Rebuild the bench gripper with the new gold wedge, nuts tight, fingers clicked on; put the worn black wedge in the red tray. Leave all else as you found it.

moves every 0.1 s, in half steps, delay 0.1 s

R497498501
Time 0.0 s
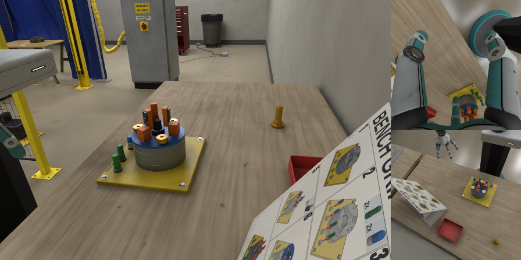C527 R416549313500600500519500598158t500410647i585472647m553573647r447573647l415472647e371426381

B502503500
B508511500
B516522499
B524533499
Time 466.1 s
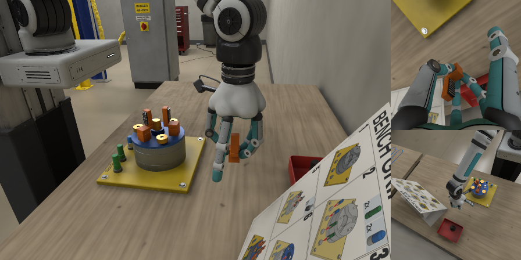C527 R516571364500600500599500486018t500482645i592471644m508514646r491515645l407470644e447447410

R450414541503482499500
R437434553502480501500
R427454562500480500500m489472480
R419474566500482500500
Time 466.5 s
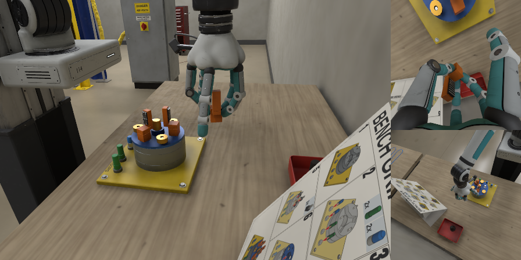C527 R505553373501600501600499500018t500482645i589471645m508514646r491515645l409470645e434434419

R416488569502482501500
R415496571502482501500
R415500571502482501500m490472480r511474481
R415500571502480501500
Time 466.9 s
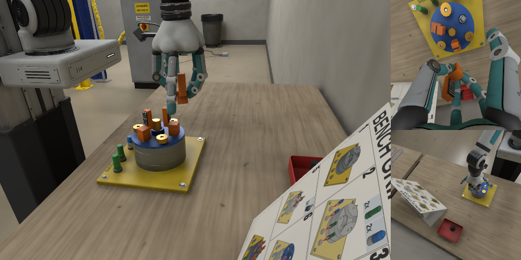C527 R487549388502600501599498515018t500482645i589471645m508514646r491515645l409470645e418424431

R419506566502482501500
R442536546500486500500
R467564526500492500500
R488566510m491471480r510474482
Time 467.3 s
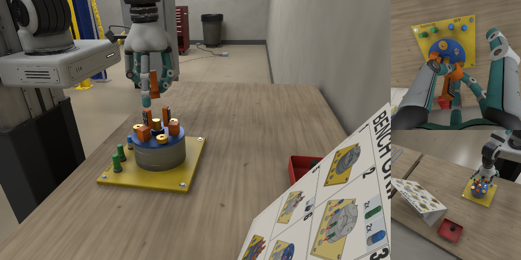C527 R471553402503600501596497528018t500482645i589471645m508514646r491515645l409470645e406421439

R497550501502498501500
R498528499
R496510499
R498502499
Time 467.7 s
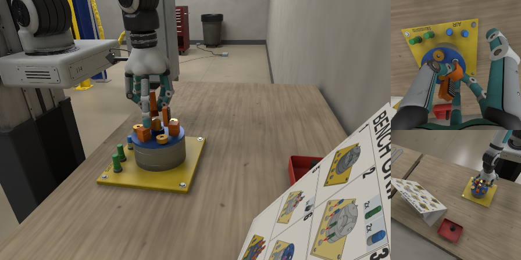C527 R470565404502600502596498530018t500482646i589471645m509514646r491515645l409470645e413423434

R498502499r509474481
hold
hold
Rm492471480r508474482
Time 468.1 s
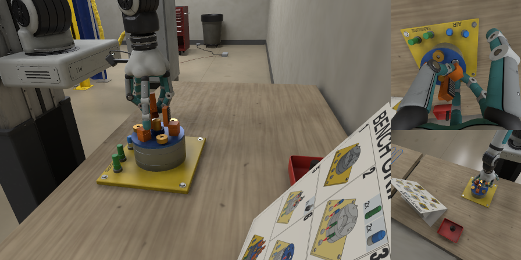C527 R470565404502600502596498529018t500482646i589471645m509514646r491514645l409470645e414423434

hold
hold
R501498498501504503500
R501500498502506505500
R501506498
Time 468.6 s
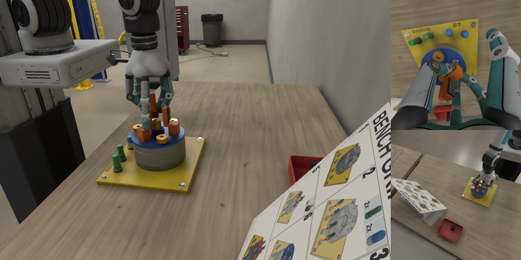C527 R470566403500600503596499527018t500482646i589471645m509513646r491514645l409470645e415423433

R501510498501500503500m492471481r507474483
R498514499
R497516501
hold
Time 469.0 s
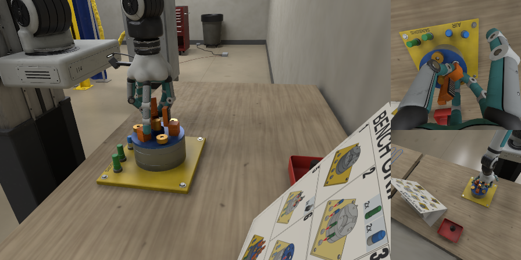C527 R470568403499600503596500527018t500482646i589471645m509513646r491514645l409470645e417424432

R498502499
hold
hold
R498504499m493471481r506474483
R498512499
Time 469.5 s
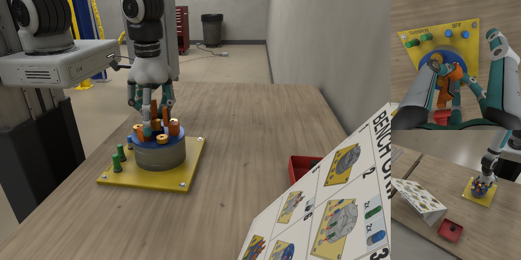C527 R470569403499600503596500527018t500482646i589471645m509513646r491514645l409470645e418425431

R498512499
R498510499
R498508499
R498508499
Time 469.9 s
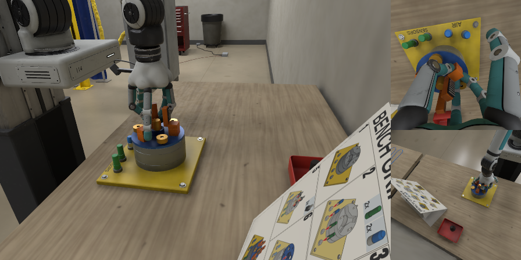C527 R470572403499600503596500527018t500482646i589471645m509513646r491514645l409470645e421425430

Rt500532476m494471481r505474484
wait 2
R498500499
R498494499
R498494499
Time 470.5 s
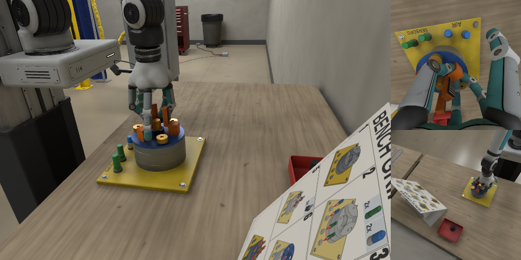C527 R470572403499600503596500527018t500481646i589471645m509513646r491514645l409470645e420425430

hold
hold
Rt500518490m495485492r505487493
Rt500499500m500499500r500499500
Rm501500500r499500500
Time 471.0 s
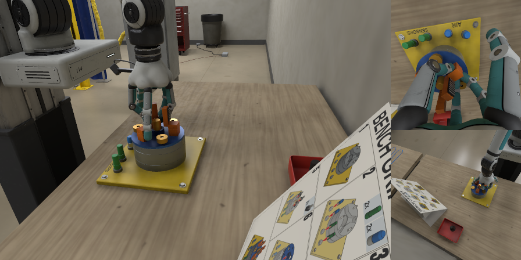C527 R470572403499600503596500527019t500481646i589471645m509514646r491514645l409470645e420425430

Rm501500500r499500500
Rt500501499m501500499r499501499
Rt500500499m501501499
Rt500496499i502499499m503504499r497504499l498500499
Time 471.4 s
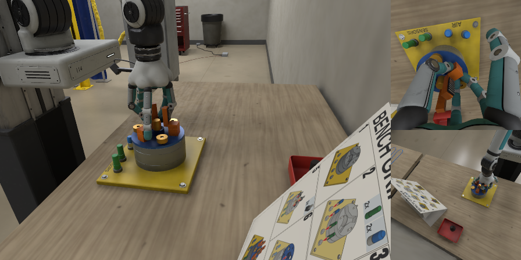C527 R470571403499600503596500527023t500478646i589471645m510515646r490516645l409470645e420425430

Rt500494499i511496494m507508499r494506500l489496493
Rt500494500i513495492m506507500r495505501l484495489
Rt500498501i516495490m504504501l484495489
Ri514496490m501501501r499501501l488497491
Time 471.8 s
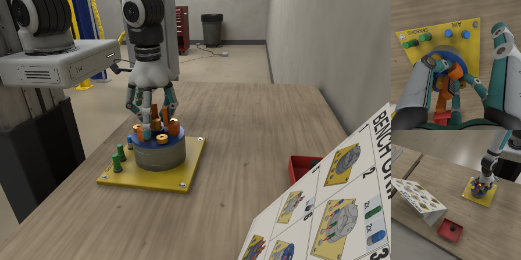C527 R470571403499600503596500527038t500472646i601467638m516522646r485521646l395466636e420425430

Ri511497492l493498494
Ri506498495l496499496
hold
hold
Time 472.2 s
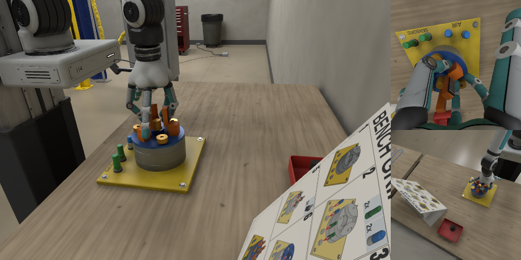C527 R470571403499600503596500527038t500473647i611464631m516522646r484522646l388464630e420425430

R498488499496500499500i502499498
R497476501493500497500
R497462501
R498448499i501500499l499500500
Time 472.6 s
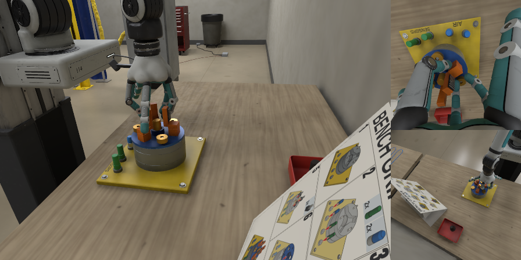C527 R470567403500600500596500527038t500473647i613463629m516522646r484522646l388464629e415423434

R498434499
R498430499
R498454499
Ri502499498
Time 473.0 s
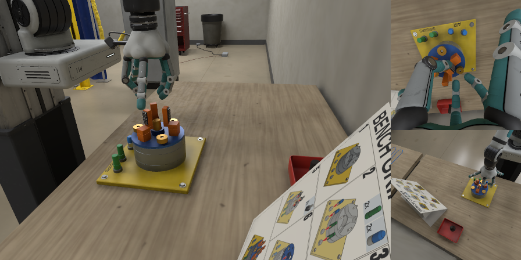C527 R470554403500600500596500527038t500473647i611464631m516522646r484522646l387464629e406421438

hold
hold
Ri501500499
hold
R500478500t500496500m502503500r498503500
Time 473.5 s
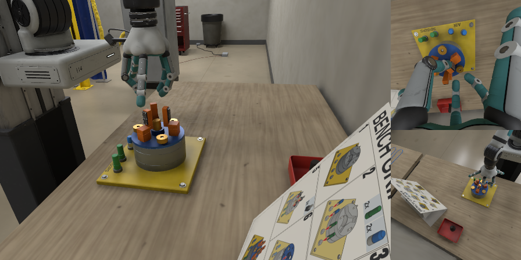C527 R470554403500600500596500527038t500473647i613464629m516522646r484522646l387464629e405421439

R501440503t500493500m504506500r496506500
R506414513t500490500i502499498m506508500r494508500
R513408528t500489500m507509500r493510500
R526428550t500489500m507510500r493510500
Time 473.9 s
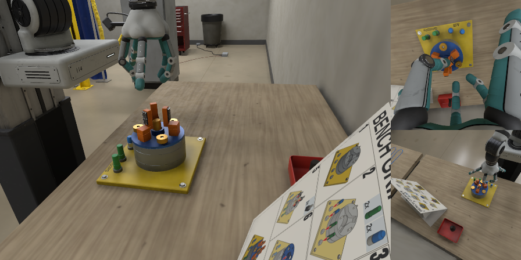C527 R471540406500600500596500527053t500465647i612464630m520528646r480528646l387464629e395420445

R540460571t500489500i500500499m507510500r493510500
R544484576t500489500m507510500r493510500
R540496569t500489500m507510500r493510500
R527500547t500489500m507510500r493510500
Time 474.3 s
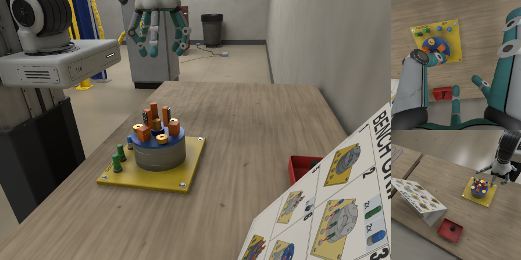C527 R478532419500600499596500527078t500453647i612464630m528538646r473538646l387464629e393420446

R512502519t500489500i500500501m507510500r493510500
Rt500491500r494507500
Ri500500501m503504500
hold
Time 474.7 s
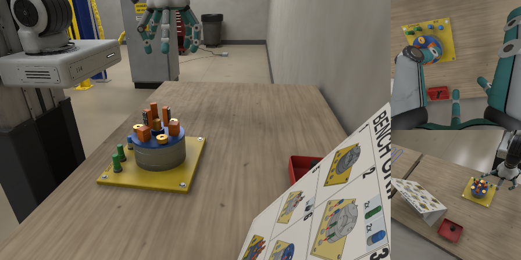C527 R482532425500600499596500527105t500439647i613463629m535549647r465549646l387464629e395420445

R498498499
Ri501500499
hold
hold
Ri502499498
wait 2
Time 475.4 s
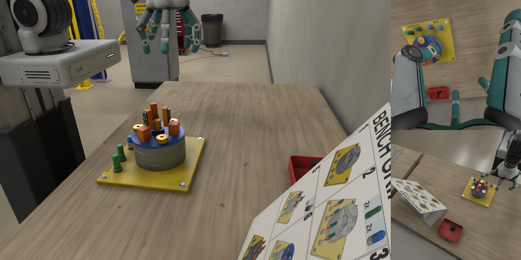C527 R482532425500600500596500527109t500437647i612464630m536550647r463551646l387464629e395420445

hold
hold
hold
hold
